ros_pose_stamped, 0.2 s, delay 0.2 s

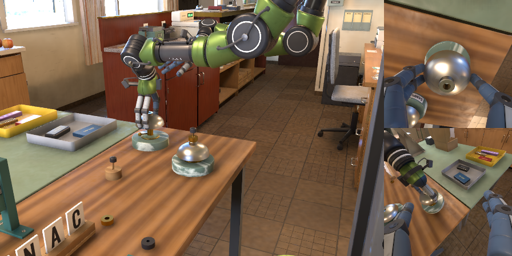R 591 -145 213, 61 58 -54, 65 -76 -7, 126, tips 0 -75 146, 12 74 147, -12 74 147. L 616 16 86, 0 0 -100, -4 -100 0, 80, tips 0 48 145, 12 -49 146, -12 -49 146. Camera 216 1053 465, 23 -91 -35, -97 -24 0
right_pose: {position: {x: 0.5907, y: -0.1455, z: 0.2134}, orientation: {x: -0.829, y: -0.290, z: -0.436, w: 0.195}}
right_gripper: {position: 0.1261}
right_thumb: {thumb_x: 0.0000, thumb_y: -0.0748, thumb_z: 0.1456}
right_index: {index_x: 0.0115, index_y: 0.0736, index_z: 0.1467}
right_middle: {middle_x: -0.0115, middle_y: 0.0736, middle_z: 0.1467}
left_pose: {position: {x: 0.6161, y: 0.0157, z: 0.0863}, orientation: {x: 1.000, y: -0.022, z: 0.001, w: 0.002}}
left_gripper: {position: 0.0798}
left_thumb: {thumb_x: 0.0000, thumb_y: 0.0482, thumb_z: 0.1448}
left_index: {index_x: 0.0115, index_y: -0.0486, index_z: 0.1464}
left_middle: {middle_x: -0.0115, middle_y: -0.0488, middle_z: 0.1464}

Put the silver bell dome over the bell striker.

right_pose: {position: {x: 0.5906, y: -0.1453, z: 0.2134}, orientation: {x: -0.829, y: -0.290, z: -0.436, w: 0.195}}
left_pose: {position: {x: 0.6160, y: 0.0161, z: 0.0802}, orientation: {x: 1.000, y: -0.022, z: 0.001, w: 0.002}}
left_gripper: {position: 0.0650}
left_thumb: {thumb_x: 0.0000, thumb_y: 0.0264, thumb_z: 0.1428}
left_index: {index_x: 0.0115, index_y: -0.0291, index_z: 0.1453}
left_middle: {middle_x: -0.0115, middle_y: -0.0305, middle_z: 0.1453}
